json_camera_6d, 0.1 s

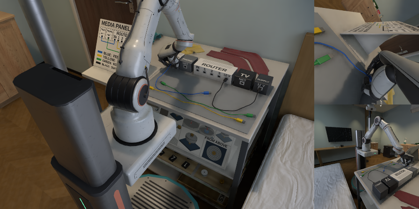R 84 -231 1451, 26 48 84, -81 -36 46, 0, tips 24 52 154, 26 80 155, 9 61 98, -14 58 86, -30 57 78. Base. Camera 797, -8 -76 -65
{"arm": {"position": [0.084, -0.231, 1.451], "rotation": [-0.522, 0.800, -0.297, -0.812, -0.360, 0.459], "gripper": 0.000, "thumb": [0.024, 0.052, 0.154], "index": [0.026, 0.080, 0.155], "middle": [0.009, 0.061, 0.098], "ring": [-0.014, 0.058, 0.086], "little": [-0.030, 0.057, 0.078]}, "base": [0.000, 0.000, 0.000]}

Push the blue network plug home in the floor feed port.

{"arm": {"position": [0.082, -0.232, 1.449], "rotation": [-0.522, 0.800, -0.296, -0.812, -0.360, 0.459], "gripper": 0.013, "thumb": [0.024, 0.043, 0.156], "index": [0.025, 0.090, 0.156], "middle": [0.009, 0.061, 0.101], "ring": [-0.014, 0.057, 0.093], "little": [-0.030, 0.056, 0.084]}, "base": [0.000, 0.000, 0.000]}
